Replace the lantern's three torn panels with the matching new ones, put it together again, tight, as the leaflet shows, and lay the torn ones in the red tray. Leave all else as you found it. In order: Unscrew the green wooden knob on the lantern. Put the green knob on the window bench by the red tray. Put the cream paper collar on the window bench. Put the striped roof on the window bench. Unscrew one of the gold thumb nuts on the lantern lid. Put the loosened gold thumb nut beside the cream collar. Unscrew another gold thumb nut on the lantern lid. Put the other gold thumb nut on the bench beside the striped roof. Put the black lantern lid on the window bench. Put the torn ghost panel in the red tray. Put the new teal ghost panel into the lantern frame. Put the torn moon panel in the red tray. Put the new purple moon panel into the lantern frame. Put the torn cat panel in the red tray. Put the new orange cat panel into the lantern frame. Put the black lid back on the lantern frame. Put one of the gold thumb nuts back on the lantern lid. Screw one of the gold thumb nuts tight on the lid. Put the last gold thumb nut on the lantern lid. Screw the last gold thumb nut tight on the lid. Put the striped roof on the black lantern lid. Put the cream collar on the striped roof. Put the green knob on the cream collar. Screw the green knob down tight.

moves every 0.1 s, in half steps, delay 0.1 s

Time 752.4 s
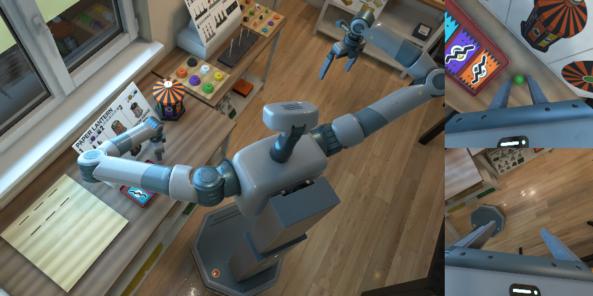C560 R646754497500600500591500542128e711705446 L452868448500600500464500593044e410769382

L500500497500500500460
L498500499500500500460
L498500499500500500460
hold
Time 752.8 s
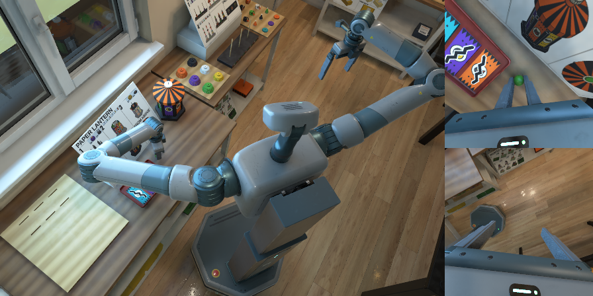C560 R646754497500600500591500542128e711705446 L452868448500600500464500593027e410769382

L501498498
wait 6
L501468498
L502434501
L502398510500498500500e490450499
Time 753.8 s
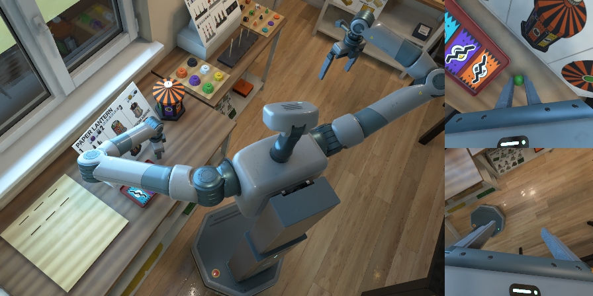C560 R646754497500600500591500542128e711705446 L452866448500600500464500593027e410769382

L503380521500496500500
L504374538498492499500
L509376555498490499500
L510376569498488499500
